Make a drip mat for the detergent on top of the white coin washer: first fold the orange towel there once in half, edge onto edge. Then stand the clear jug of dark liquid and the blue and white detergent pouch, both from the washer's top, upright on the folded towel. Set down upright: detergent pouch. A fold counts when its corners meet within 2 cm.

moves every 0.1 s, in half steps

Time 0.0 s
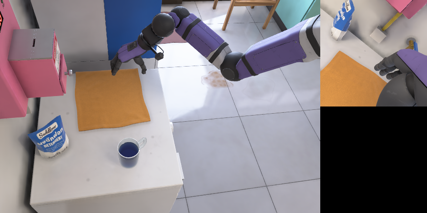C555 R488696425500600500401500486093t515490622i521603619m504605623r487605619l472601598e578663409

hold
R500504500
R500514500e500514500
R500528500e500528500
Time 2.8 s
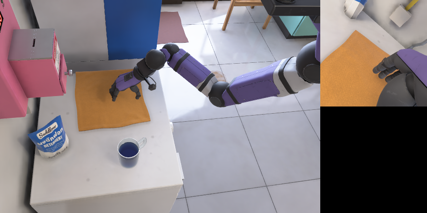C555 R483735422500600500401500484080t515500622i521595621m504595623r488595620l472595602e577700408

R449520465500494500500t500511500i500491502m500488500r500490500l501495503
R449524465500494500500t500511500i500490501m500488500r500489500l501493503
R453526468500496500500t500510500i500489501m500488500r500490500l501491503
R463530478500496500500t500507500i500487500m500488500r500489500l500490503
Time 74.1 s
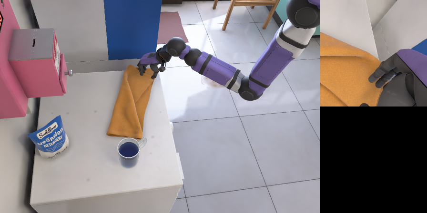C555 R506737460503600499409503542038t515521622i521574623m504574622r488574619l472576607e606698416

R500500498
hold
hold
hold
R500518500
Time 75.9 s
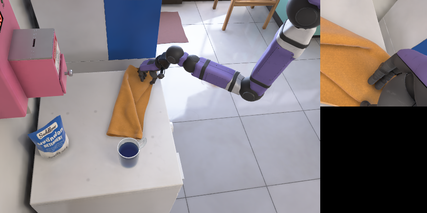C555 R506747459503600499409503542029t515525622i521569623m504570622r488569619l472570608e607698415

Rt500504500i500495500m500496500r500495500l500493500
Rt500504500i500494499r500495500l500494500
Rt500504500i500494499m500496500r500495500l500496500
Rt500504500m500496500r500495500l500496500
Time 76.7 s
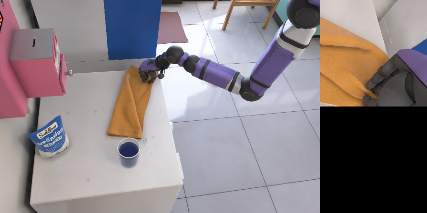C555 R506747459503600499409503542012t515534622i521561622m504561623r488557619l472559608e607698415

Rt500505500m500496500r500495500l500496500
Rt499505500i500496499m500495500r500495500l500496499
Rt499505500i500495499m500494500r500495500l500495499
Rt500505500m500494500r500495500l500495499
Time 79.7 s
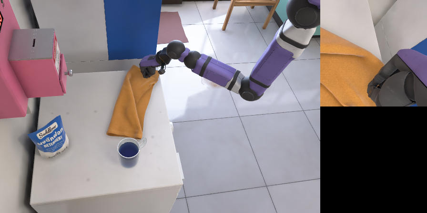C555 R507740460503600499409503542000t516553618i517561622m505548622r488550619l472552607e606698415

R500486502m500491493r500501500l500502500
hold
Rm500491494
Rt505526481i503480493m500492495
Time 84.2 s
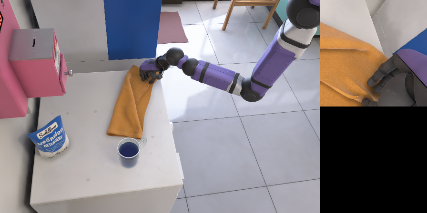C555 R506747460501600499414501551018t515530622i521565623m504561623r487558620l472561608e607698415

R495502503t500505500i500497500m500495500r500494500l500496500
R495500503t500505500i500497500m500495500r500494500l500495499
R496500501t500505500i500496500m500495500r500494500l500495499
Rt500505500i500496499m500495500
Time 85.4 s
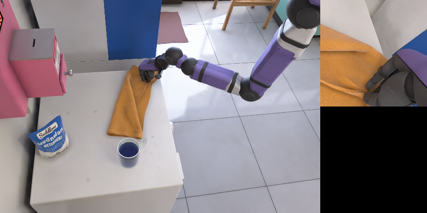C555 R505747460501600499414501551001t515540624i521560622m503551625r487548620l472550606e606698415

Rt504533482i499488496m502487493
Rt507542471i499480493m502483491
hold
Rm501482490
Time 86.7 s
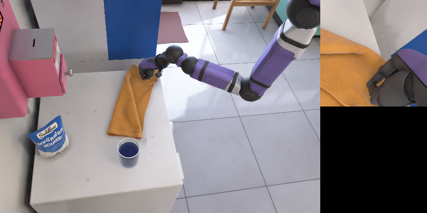C555 R505744460501600499414501551000t515555618i520562622m505540619r487549620l472551606e606698415

R500478500
R500488500
Rt506526479m500499497r500503500l500503501
hold
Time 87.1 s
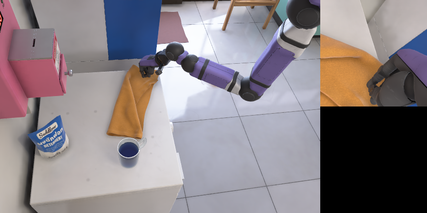C555 R505741460501600499414501551000t515555618i520562622m505541619r487550620l472551607e606698415

hold
R502500498502500502500t504520484i500482494m499502499r500503500l500503501
R507500497t500497497i500496499m499513503r500507500l499510501
R513502496503502505500t498470504i500509501m499524504r500517501l500517501
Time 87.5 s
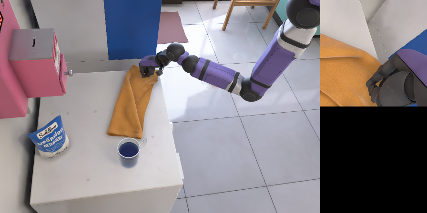C555 R506741460500600500414500551000t516555617i522562623m505544618r487555620l472557608e607698415

R511500498505504507500t498466505i500514501m498528504r500518500l501519500
R513500496505504507500t497470504m499520502
R511500496503502505500t499486501i500506500m499511501r500507499
R511500496503502505500t500495500i500501500
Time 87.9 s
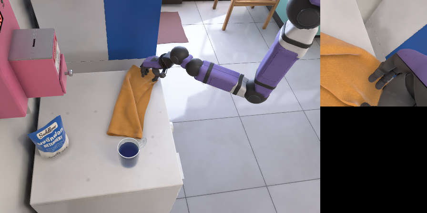C555 R508741459496600503415495552038t514521621i521575624m503572622r487572620l472576608e612698413

R509500495503502507500
R509502495r500501500
Rt500501500
Ri500499499m501500500
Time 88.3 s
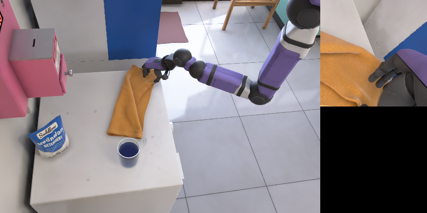C555 R510741459493600504416492553040t514520621i521575624m503574623r487574619l473576607e615698412

hold
Rt500501501
R500504500
R500514500
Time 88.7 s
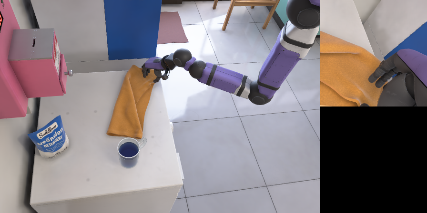C555 R510741459493600504416492553038t515521622i521574623m504574623r487574620l473576607e615698412

R498520500
R498524502
R498520502
R500520502
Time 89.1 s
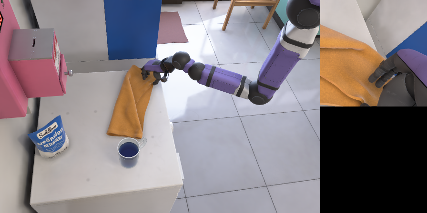C555 R509746459493600504416492553038t515521622i521574623m504574623r487574620l473576607e614698412

R500514500
hold
hold
Rt500501499i500501500r500499500l500499500
R502500500t500510499i500493500m500492500r500491500l500490500
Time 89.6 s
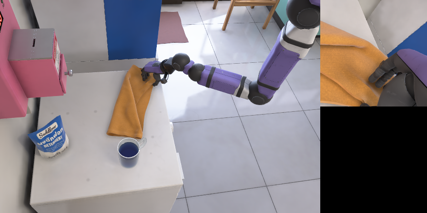C555 R509747459493600504416492553038t515522622i521574623m504574623r487574619l473576607e614698412

R502500498t500512500i500490500m500489500r500488500l500489500
R505500497i500490500m500489500r500494500l500494500
Rt500503500i500497500m500495500r500495500l500496500
R502500498t500502500i500497500m500497500
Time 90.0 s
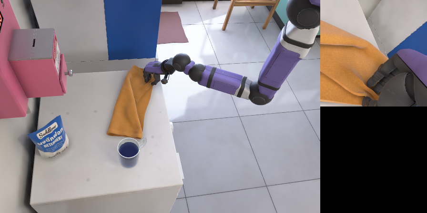C555 R510747459493600504416492553016t515532622i521564623m504563623r487564620l472566608e615698411

Rt501507497m500498499r500495500l500495500
Rt503521491i499489497m500494497
Rt504531484i499483494m500490496r500497500l500497500
Rt503520490i499488496m500493497
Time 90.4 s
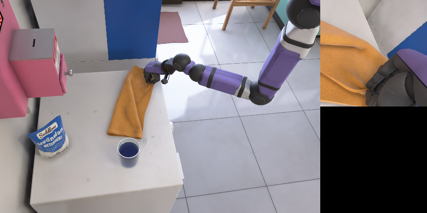C555 R510747458493600504416492553000t516545617i521560622m504559621r487559620l472561608e615698411

Rt502512494i499490497m500496499
Rt501509496i499491498r500499500l500499500
Rt501506498i500493499m500497500r500498500l500498500
Rt501504499i500494499m500498500
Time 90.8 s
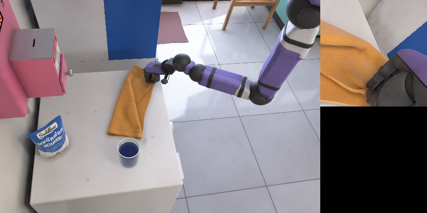C555 R510747458493600504416492553000t516545618i521560622m504558622r487557620l472559608e615698411

Rt500498501i500499500m500502501r500503500l500503500
R500498500t499486503i500508501m500510501r500512500l499511500
R500496500t499478504i500513501m500514501r500516500l500514500
R500494500t499480503i500513501m500513501r500511500l500511500
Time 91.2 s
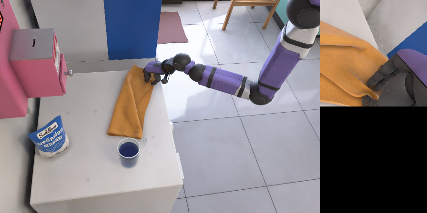C555 R510747459493600504416492553026t515529622i521570624m504569623r487570620l472571608e615698411

R500490500i500507500m500507500r500507500l501506500
R502486500l501504500
R504476501502496502500
R508468503503490505500
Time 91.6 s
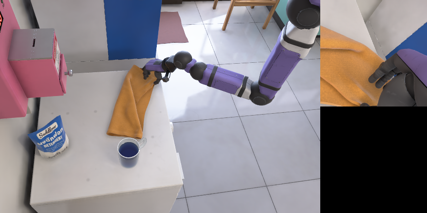C555 R510743459492600504415491551037t515521622i521574623m504574623r487575620l473576607e616698411

R514476511503482507500
R522490514503474509500
R528500513504470511500
R527502511504470511500
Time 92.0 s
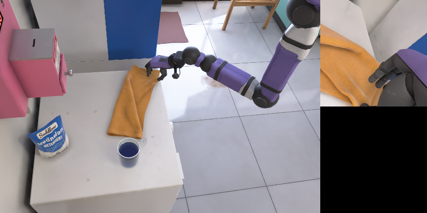C555 R515741461485599506408484535037t515521622i521574623m504574623r487575620l473576607e619698408

R523504510503476509500
R515502509501482506500
R508502503499490504500
R502500500
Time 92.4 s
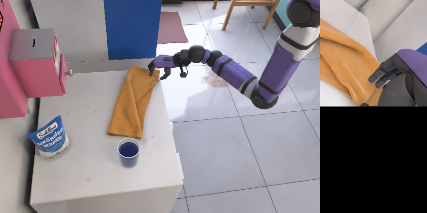C555 R517741463480598505405480524037t515521622i521574623m504574623r487575620l473576607e617698407

hold
hold
R502514500
R504526499
R504532499
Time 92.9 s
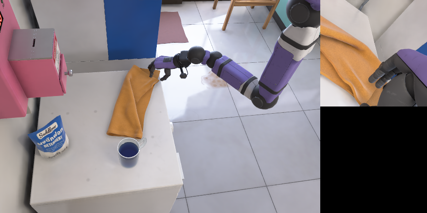C555 R518744462481598505405480524037t515521622i521574623m504574623r487575620l473576607e618697406

R502528498
R496520501
R490508500
R485500504
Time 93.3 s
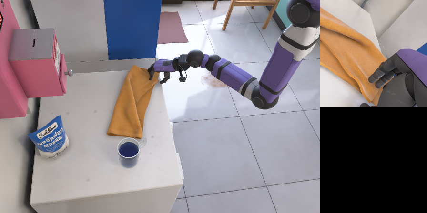C555 R517748462481598505405480524038t515521622i521574623m504574623r487575620l473576607e618698407

R485500504
R485498504
R486498502
R486496502
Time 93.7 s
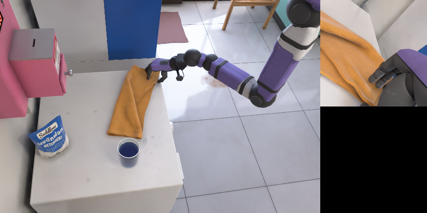C555 R514747463480598505405480524038t515521622i521574623m504574623r487575620l473576607e616698409

R488496502
hold
hold
hold
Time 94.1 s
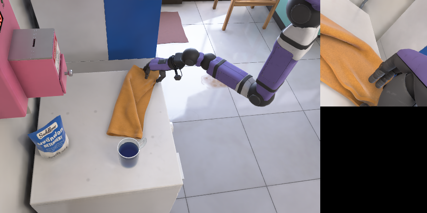C555 R512747463481598505405480524038t515521622i521574623m504574623r487575620l473576607e615698410

hold
Rt500506500i500492500m500496500r500494500l500495500
R502500498i500491500m500495500
R504500499t500506500i500490499m500495500r500494500l500494500
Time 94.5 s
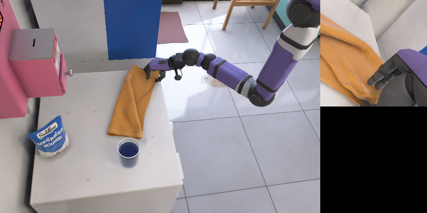C555 R513747463480598505405480524027t515526622i521566623m504570623r487569620l473571608e615698409

Rt500505500i500491499m500495500r500494500l500493500
R504500499t500505500m500495500r500494500l500494500
Rt500505500m500495500r500494500l500494500
R504502499t500505500i500496499m500495500r500494500
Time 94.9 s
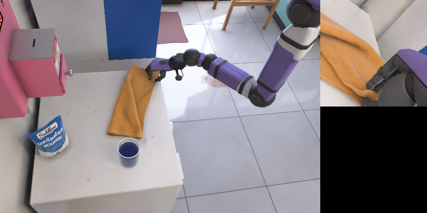C555 R513747463480598505405480524014t515532622i521559622m504564623r487562620l472564608e616698409

R504502501t500505500i500496499m500495500r500494500l500496500
R504500499t500505500m500495500r500494500l500497500
R504500499t500505500m500495500r500494500l500496500
R502500498t500505500i500498500m500495500r500494500l500497500
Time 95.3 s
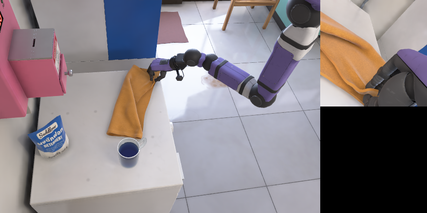C555 R514747463481598505405480524004t515538622i521556621m504557623r487554620l472559608e616698408

R504500499t500505500m500495500r500494499l500496500
Rt500506500m500495500r500494499l500496500
R504500501t500506499i500496499m500494500l500496499
Rt500508499m500494500l500495499
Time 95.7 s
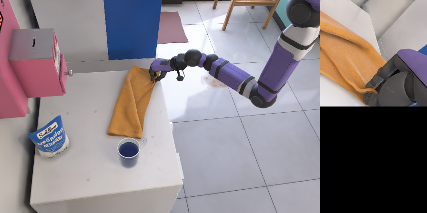C555 R515747463480598505405480524000t515540624i521556621m503552624r487548619l472554607e617698408

Rt500503499m501494499l500496499
Ri500496499l500501500
Rt500504498i500496499l500498500
R500498500i500496499
R500486502t501512496m500495498l500498500
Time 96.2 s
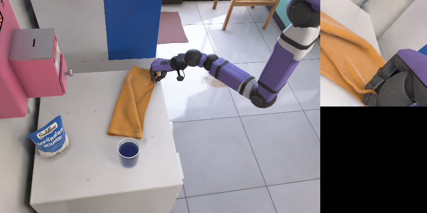C555 R515747463480598505405480524000t515538624i521554621m504550624r487548619l472551606e617698408

R499472508t503528487i499489496m501491495l501499500
R499466516500498500500t506541475i498481491m501486492
R500468522500496500500t507544469i498478489m502485491
R503476529500494500500t507543470
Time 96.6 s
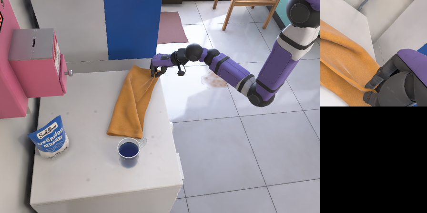C555 R515741465480598505405480523000t516541623i522555621m504549624r487548619l473550606e615698410

R504484535500492500500
R506492537500490500500t507541471
R506498537500488500500
R506504536500486500500m503487493
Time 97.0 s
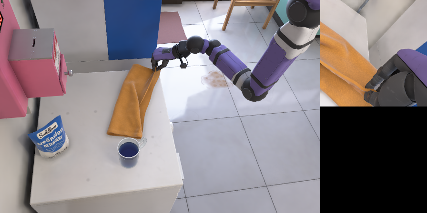C555 R516739473480598504404480517000t515542623i521555621m503548623r487548619l473550606e609698416

R505508533498488500500
R501510529498488500500
R500512522500490500500
R502508514500494500500
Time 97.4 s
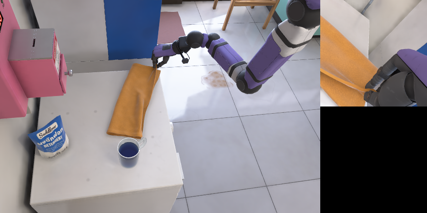C555 R517741479480598502402480509000t515542623i521555621m503548623r487548619l473550606e606697424

hold
R500500502
hold
hold
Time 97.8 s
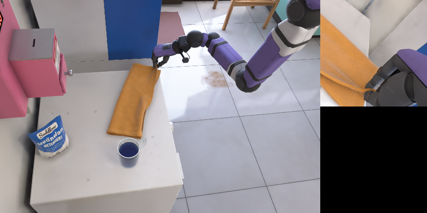C555 R517741479480598501402480508000t515542623i521555621m503548623r487548619l473550606e605697425

R500510500
R500520500
R500526500
R500524502
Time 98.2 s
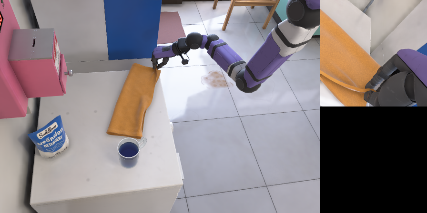C555 R517744479480598501402480508000t515542623i521555621m503548623r487548619l473550606e605697425

hold
R500504500
hold
hold
Rt506539474i498478490m503488493r500501501l499501500
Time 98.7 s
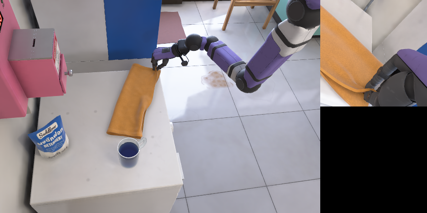C555 R517746479480598501402480508000t515542623i521555621m503548623r487548619l473550606e605697425

R500498500t503523487i499489496m501498497r499509502l498508502
Rt500497497i500508501m500516501r499519501l498517502
R500496500t499479500i499517502m500524500r500524500l500521501
Rt499476500i499519501m501522500r501517499
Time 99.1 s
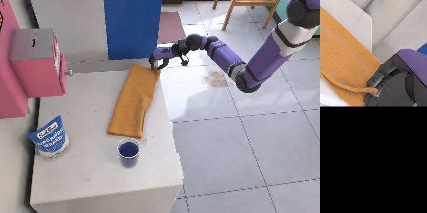C555 R517746479480598501402480508020t515532622i521567623m503566624r486569620l471569608e605697425

R500496500t500481501i500513501m502513499r501509499l501509499
R502496500t500493500i500504500l501505499
R504494501t500499500m500501500
R512486500t500501500
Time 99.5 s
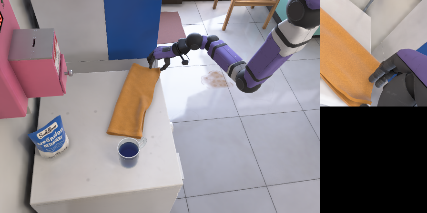C555 R517745480480598501402480508039t515520622i521575623m504574623r487574620l472576608e605697425

R516476499i500499500
R514458498
R508446499
R504446501
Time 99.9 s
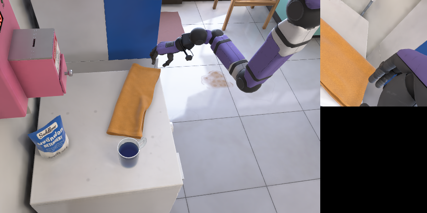C555 R520735479480598502402480508038t515521622i521574623m504574623r487574620l472576607e606697425

R502458500
R500476500
hold
hold
R500500500
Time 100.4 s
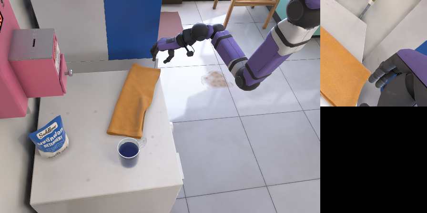C555 R520731479480598501402480508038t515521622i521574623m504574623r487574620l472576607e605697427

hold
B500506500
B500518500
B499533501
B498546502
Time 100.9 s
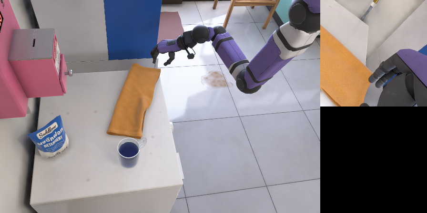C555 R521731473480598501402480508038t515521622i521574623m504574623r487574620l472576607e606696421

B498556502
B499563501
B499566501
B498566502
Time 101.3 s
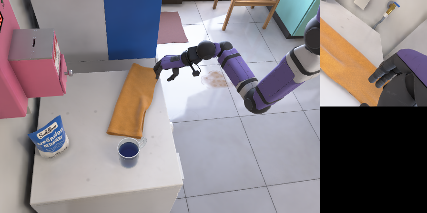C555 R525731448480598501402480507038t515521622i521574623m504574623r487574620l472576607e610696396

B498562502
B499555502
B500545501
B500533501
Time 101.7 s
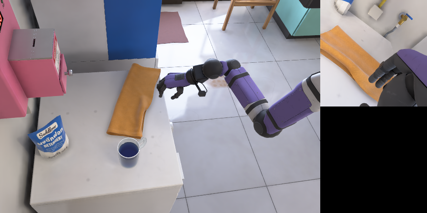C555 R529731424480598501402480507038t515521622i521574623m504574623r487574620l472576607e614697373

B499520500
hold
hold
hold
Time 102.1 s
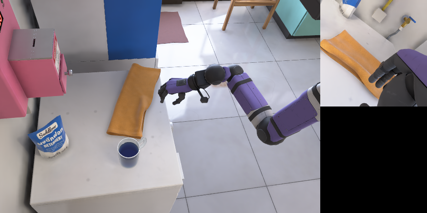C555 R530731420480598501402480507038t515521622i521574623m504574623r487574620l472576607e615697368

hold
hold
hold
R492490485508504501500t500493500i500507500m500507500r500507500l500507499
